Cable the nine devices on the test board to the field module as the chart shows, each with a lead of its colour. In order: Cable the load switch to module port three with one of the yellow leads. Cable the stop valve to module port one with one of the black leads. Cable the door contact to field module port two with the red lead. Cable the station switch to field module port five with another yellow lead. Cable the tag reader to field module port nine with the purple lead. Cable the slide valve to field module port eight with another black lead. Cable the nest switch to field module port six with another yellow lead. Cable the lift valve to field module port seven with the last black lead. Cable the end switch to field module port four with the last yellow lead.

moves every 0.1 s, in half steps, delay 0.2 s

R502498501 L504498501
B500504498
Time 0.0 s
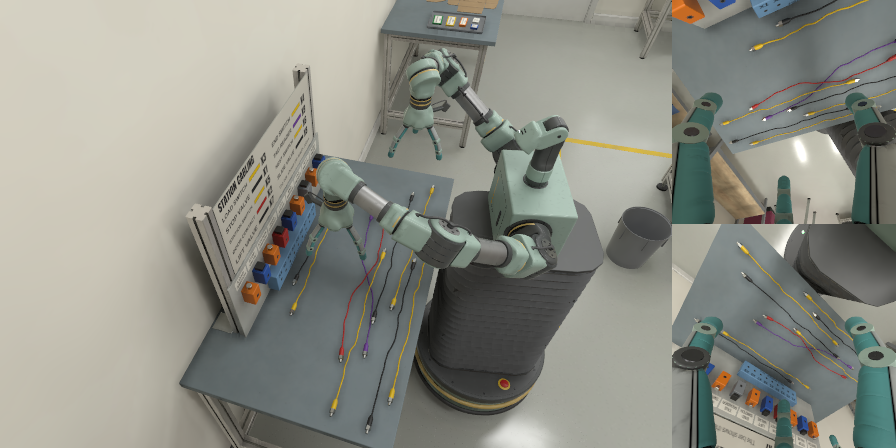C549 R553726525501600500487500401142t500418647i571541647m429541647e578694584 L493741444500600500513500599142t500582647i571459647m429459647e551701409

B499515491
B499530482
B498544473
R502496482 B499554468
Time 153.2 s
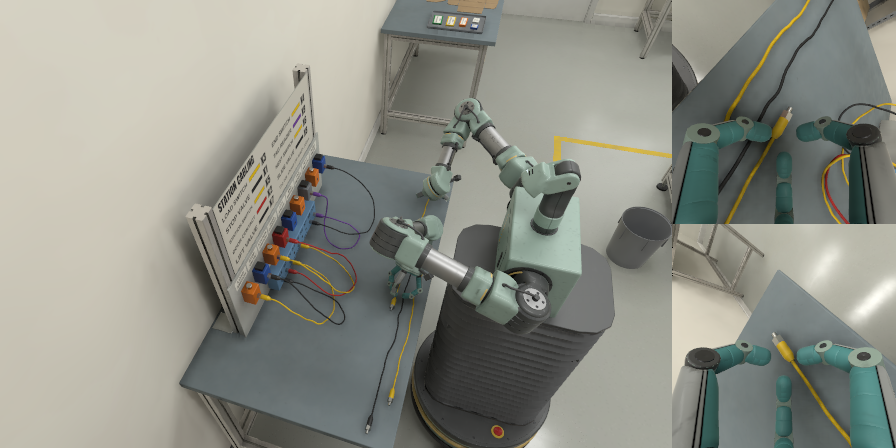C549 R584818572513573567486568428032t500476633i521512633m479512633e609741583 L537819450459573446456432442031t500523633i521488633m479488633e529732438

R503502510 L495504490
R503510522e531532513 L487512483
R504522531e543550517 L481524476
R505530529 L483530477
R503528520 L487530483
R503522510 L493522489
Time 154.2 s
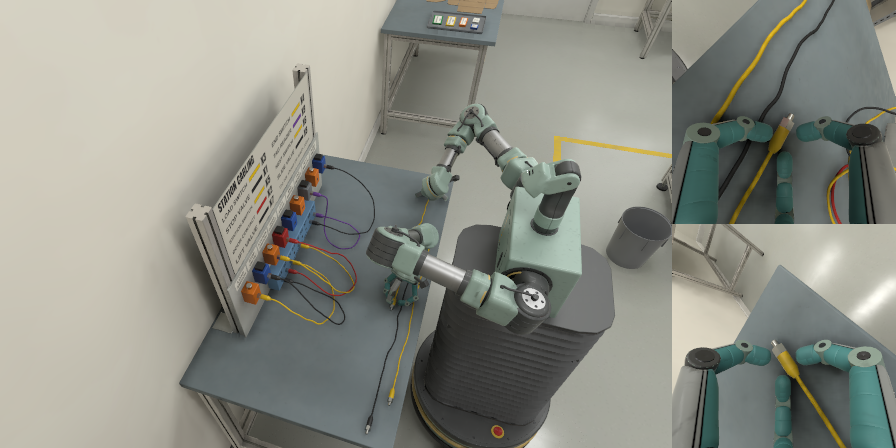C549 R584824577513573567486568428031t500476633i521510633m480510632e616748586 L534825447459573446455432442030t500523633i520490632m479489632e526737435

Ri495500501
Rm505500501 Lt500495500i496500501m504501501
R504504501t500504500i495500500m505500500 L499504496t500497500i496500501m504501501
Rt500503500i495500500m505500500 Lt500497500i496500501m504501500
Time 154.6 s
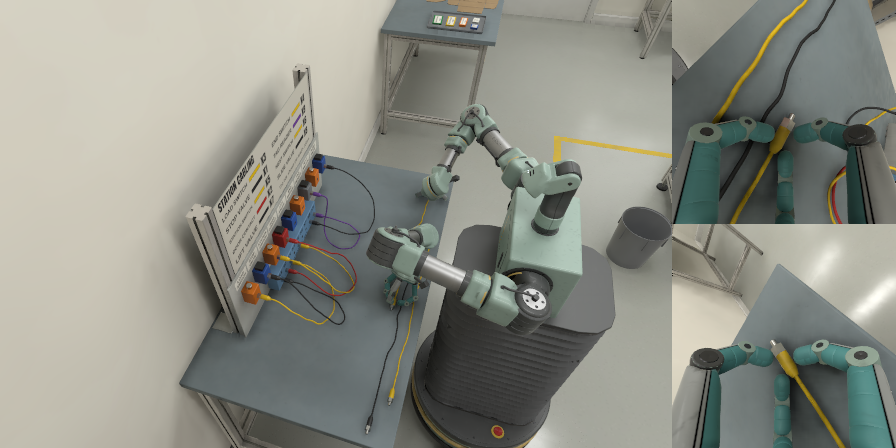C549 R584824577513574566486568428025t500480633i519508633m481508632e616749586 L534825447459574446455432441024t500518632i518491632m481491632e526738435

Rt500504500i495500500m505500500 Lt500497500i496500501m505501500
Rt500504500i495500501m505500501 Lt500496500i496500501m505501500
Rt500504500i499502501m501502501 Lt500496500i498499501m505500500
Rt500504500i500502500 Lt500496500i500498500m500498500
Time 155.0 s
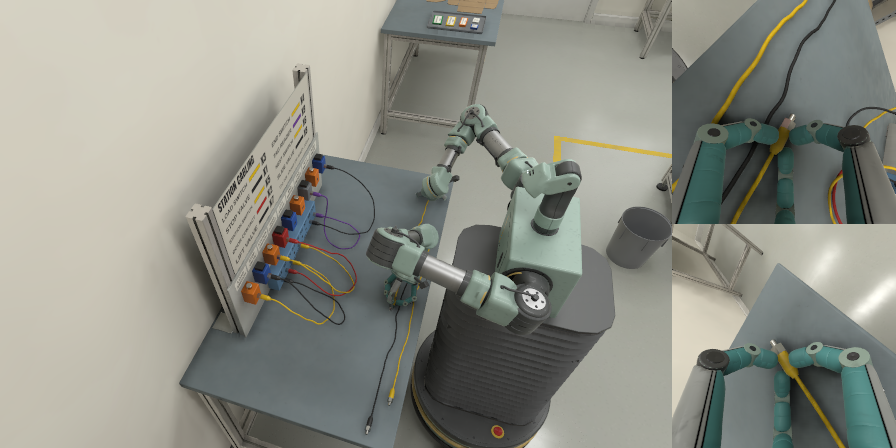C549 R584824577513574566486568428015t500484633i514506632m485506632e616749586 L534825447459574446455432442015t500515632i514494632m485493632e526738435

Rt500505500m500503500 Lt500496500
Rt500501499i496501499m503501499 Lt500499499i496500498m504500498
Rt500502498i493498497m506498497 Lt500498498i494502497m507502497
hold
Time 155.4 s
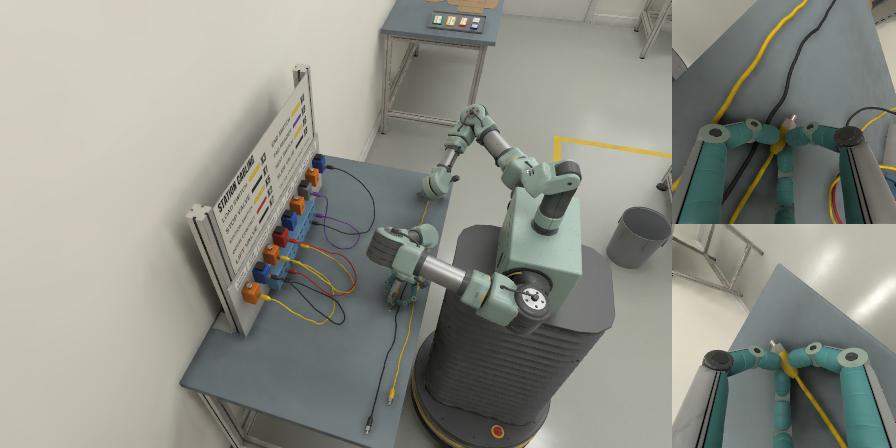C549 R584824577513573567486568428012t500488633i514506633m486506633e616749586 L534825447459573446455432442013t500511633i514494632m485493632e526738435

Ri493498496m507498496 Lt500497498i493502497m507502497
Rt500503498i492498495m508498496 Li492502496m508502496
Ri491498495 Lt500497498m508503495
Rt500503498m509498495 Lt500497498i491503495m509503495
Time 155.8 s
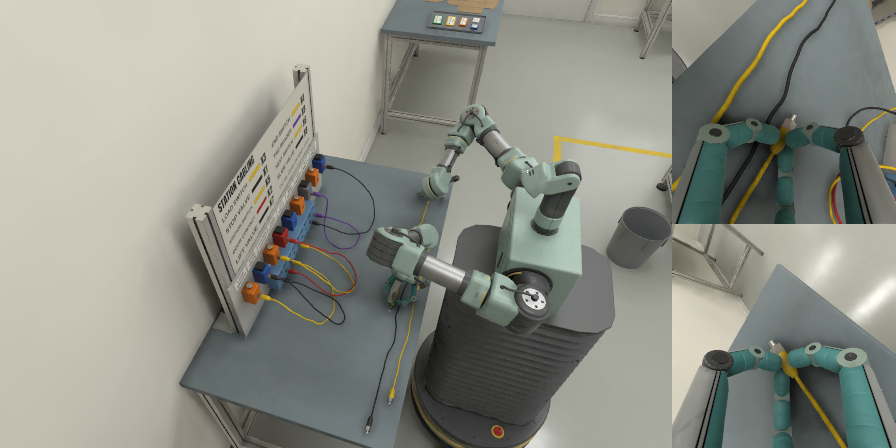C549 R584824577513574566486568428011t500489632i514505633m486505632e616749586 L534825447459573446455432442011t500510631i514494632m486494632e526738435

Rt500503499i490497494m510497494 Lt500496498i490503494m510503494
R502498501t500503499i489497494m511497494 L499498496m511504494e496508494
R496486501t500503499i489497493m511497493 L501482498i489504494
R485466501502498501500 L501462503499502502500
R470438502502488501500i488496492m512497493 L504432508501510503500t500497499m511504493
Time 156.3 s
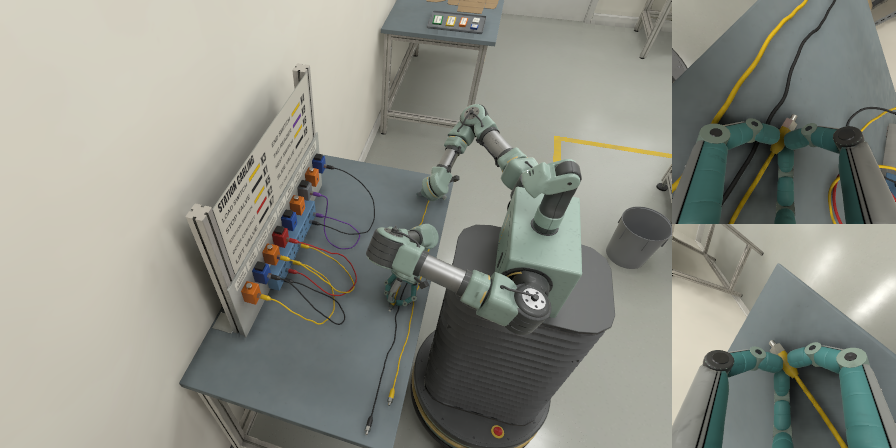C549 R584824577513574566486568428010t500490630i514505633m486505633e616749586 L534825447459573446455432442010t500509630i514494632m486495633e526738435

R460412500503476503500t500502500 L504408512505520504500
R454398498503464503500m512497492 L500396519509532505500e513418481
R448396496505458504500t500501500i488497492 L492394529510538508500e509424474
R439400493506454502500 L477404541512540508500
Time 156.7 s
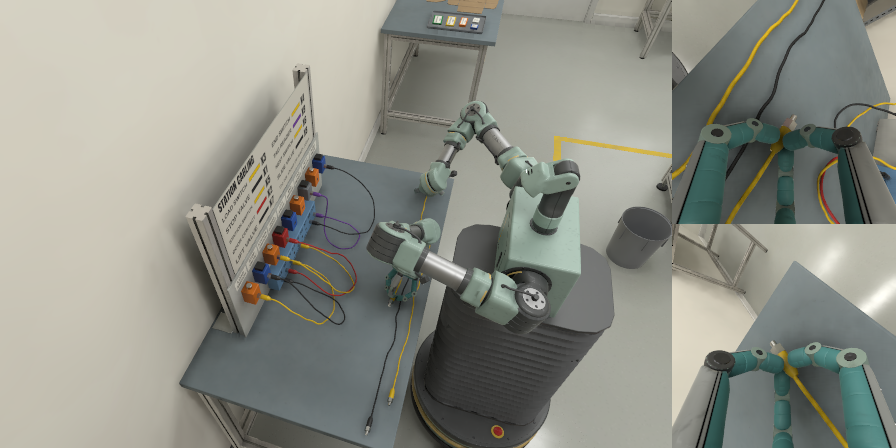C549 R580817578510573567489568428009t500491630i514505633m486505633e616744586 L534817448456573448454432443009t500508629i514494633m486495633e527731434

R430406488506452502500 L464414553512542508500
R420416480506452502500t500501500 L450430563512542508500
R415426470505452504500i487497491 L444442574510542508500
R410440460507452505500 L438454578512542508500e477532469
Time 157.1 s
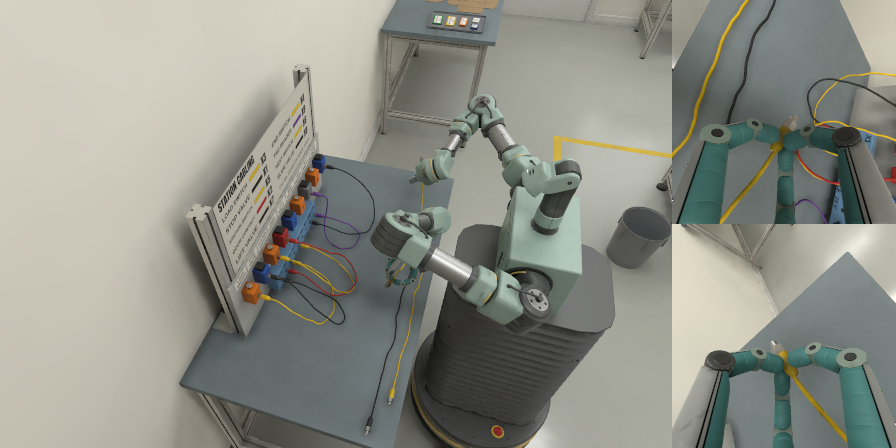C549 R569800577489572569508570429009t500491630i514505633m487505633e620738586 L530800456442574466444434451009t500508629i514494633m486495633e528718428

R409450451505452504500 L437464582512542508500e468554465
R406460448505452504500t500500501m512498492 L433466582512542508500
R402464446505452504500 L433466582512542508500
R402466446505452504500 L432464578512544508500
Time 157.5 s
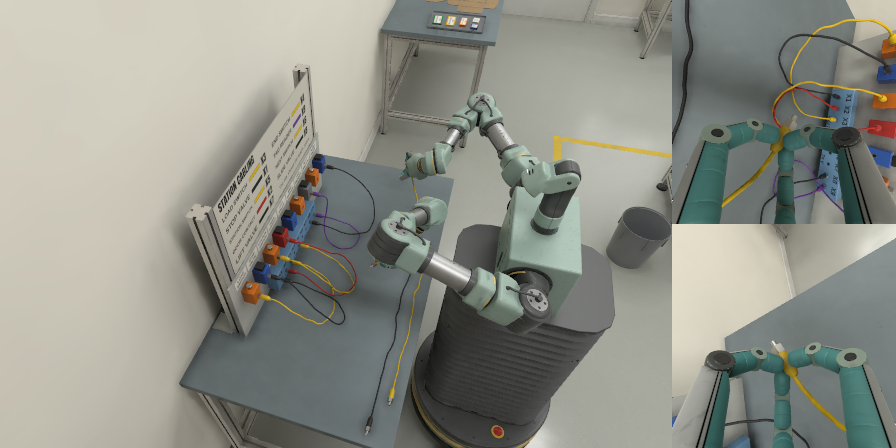C549 R556791572472569566523572434009t500491630i514505633m486505633e617737585 L521793468435573482437434460009t500508629i514494633m486495633e526721424

R402466446505452504500 L433466576514544509500
R404464447505450504500i487498491 L430472573514544509500e472618465
R405464445505450504500 L426480571514542509500
R404466447505450504500 L420496569514542509500
